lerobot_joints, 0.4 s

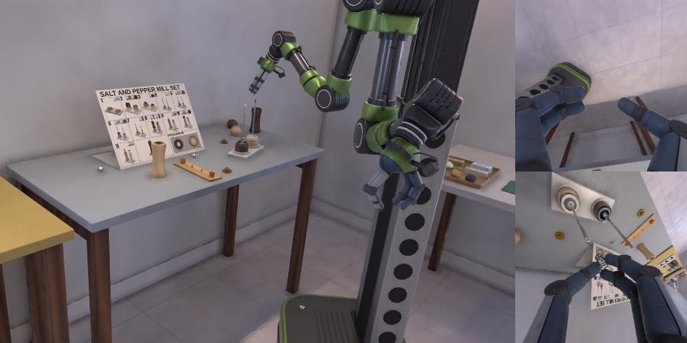R joints 49 6 122 3 -94 -129, 433 -497 275, 44 31 -84, -10 95 30, 1, tips 0 -9 145, 12 13 147, -12 5 145. L joints 94 -7 131 36 -101 130, 120 552 233, 0 0 -100, 87 50 0, 42, tips 0 30 129, 12 -29 131, -12 -29 131. Torso joints 732. Base. Camera 418 1408 605, -2 -94 -35, -100 -1 9
{"right_j1.pos": 48.6, "right_j2.pos": 5.9, "right_j3.pos": 121.7, "right_j4.pos": 3.3, "right_j5.pos": -94.2, "right_j6.pos": -129.4, "right_grip.pos": 1, "right_thumb_x.pos": 0.0, "right_thumb_y.pos": -9.1, "right_thumb_z.pos": 145.5, "right_index_x.pos": 11.5, "right_index_y.pos": 13.3, "right_index_z.pos": 147.1, "right_middle_x.pos": -11.5, "right_middle_y.pos": 4.7, "right_middle_z.pos": 145.0, "left_j1.pos": 94.4, "left_j2.pos": -6.9, "left_j3.pos": 130.7, "left_j4.pos": 36.4, "left_j5.pos": -101.5, "left_j6.pos": 130.2, "left_grip.pos": 33, "left_thumb_x.pos": 0.0, "left_thumb_y.pos": 30.1, "left_thumb_z.pos": 129.4, "left_index_x.pos": 11.5, "left_index_y.pos": -28.7, "left_index_z.pos": 130.8, "left_middle_x.pos": -11.5, "left_middle_y.pos": -28.6, "left_middle_z.pos": 130.7, "t1.pos": 732.4, "forward.pos": 0.0, "left.pos": 0.0, "turn_left.pos": 0.0}

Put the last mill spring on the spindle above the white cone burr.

{"right_j1.pos": 50.0, "right_j2.pos": 5.5, "right_j3.pos": 120.3, "right_j4.pos": 4.5, "right_j5.pos": -92.6, "right_j6.pos": -132.1, "right_grip.pos": 0, "right_thumb_x.pos": 0.0, "right_thumb_y.pos": -4.8, "right_thumb_z.pos": 143.7, "right_index_x.pos": 11.5, "right_index_y.pos": 5.0, "right_index_z.pos": 144.3, "right_middle_x.pos": -11.5, "right_middle_y.pos": 5.2, "right_middle_z.pos": 144.7, "left_j1.pos": 94.4, "left_j2.pos": -6.9, "left_j3.pos": 130.7, "left_j4.pos": 36.3, "left_j5.pos": -101.4, "left_j6.pos": 130.1, "left_grip.pos": 33, "left_thumb_x.pos": 0.0, "left_thumb_y.pos": 30.1, "left_thumb_z.pos": 129.3, "left_index_x.pos": 11.5, "left_index_y.pos": -28.5, "left_index_z.pos": 130.8, "left_middle_x.pos": -11.5, "left_middle_y.pos": -28.3, "left_middle_z.pos": 130.7, "t1.pos": 732.4, "forward.pos": -0.1, "left.pos": 0.2, "turn_left.pos": 0.0}
